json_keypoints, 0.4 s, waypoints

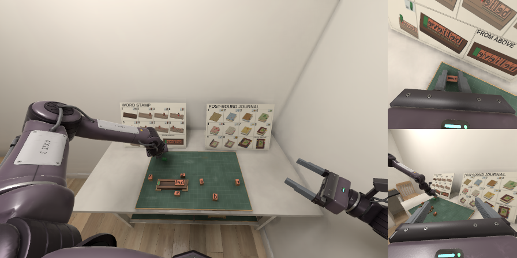R 467 -235 1075, 50 86 -8, 86 -51 -5, 110. L 560 391 840, 47 35 -81, 61 -80 0, 25. Base. Camera 135 25 1475, 72 23 -66, 30 -95 0
{"right": {"points": [406.7, -337.7, 1085.1, 411.4, -201.5, 1079.0, 523.1, -267.7, 1071.9]}, "left": {"points": [504.4, 348.9, 937.4, 574.0, 373.4, 840.2, 546.8, 409.0, 840.0]}, "base": [0.0, 0.0, 0.000]}

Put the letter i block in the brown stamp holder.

{"right": {"points": [406.5, -337.1, 1085.2, 411.3, -200.9, 1079.1, 522.9, -267.1, 1072.2]}, "left": {"points": [500.0, 324.2, 979.0, 554.3, 369.6, 881.6, 539.4, 382.9, 881.5]}, "base": [-0.2, 0.4, 0.000]}
